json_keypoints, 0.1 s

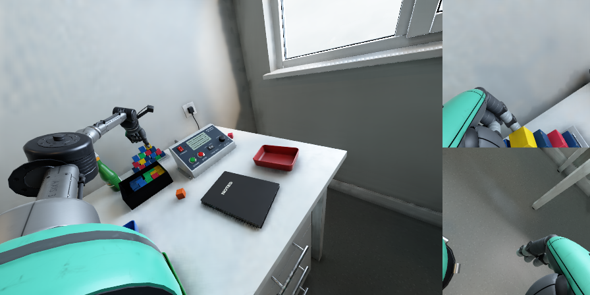R 168 -340 517, -33 0 -94, 94 0 -33, 96, tips 15 -12 123, 21 106 124, 4 106 125, -13 107 122, -28 104 102. L 376 895 856, 5 8 -100, -6 -99 -9, 11, tips 14 -29 124, 15 -65 125, 6 -45 63, -10 -43 56, -22 -42 50. Base. Head 48 15. Camera 233 69 1116, 50 72 -48, 69 -67 -28
{"right": {"points": [207.8, -340.8, 629.9, 113.2, -340.6, 536.1, 222.6, -340.2, 497.5], "thumb": [15.0, -12.0, 123.1], "index": [21.1, 105.7, 124.2], "middle": [3.9, 106.2, 125.3], "ring": [-12.5, 106.7, 121.6], "little": [-28.2, 104.4, 102.2]}, "left": {"points": [369.5, 885.4, 975.0, 374.8, 880.1, 854.2, 376.7, 910.6, 856.9], "thumb": [14.3, -29.4, 124.0], "index": [15.5, -65.1, 125.1], "middle": [6.4, -45.1, 62.9], "ring": [-10.2, -42.9, 55.9], "little": [-21.8, -41.9, 50.5]}, "base": [0.0, 0.0, 0.000], "head": [0.836, 0.261]}

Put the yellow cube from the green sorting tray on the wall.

{"right": {"points": [207.9, -340.9, 629.9, 113.3, -340.6, 536.0, 222.6, -340.3, 497.4], "thumb": [14.9, -11.9, 123.1]}, "left": {"points": [369.0, 884.8, 974.6, 373.9, 885.6, 854.2, 374.9, 905.5, 856.1], "thumb": [15.2, -42.2, 120.3], "index": [16.4, -53.9, 121.7], "middle": [6.5, -44.4, 62.7], "ring": [-10.6, -42.4, 55.7], "little": [-21.4, -41.9, 50.4]}, "head": [0.835, 0.264]}
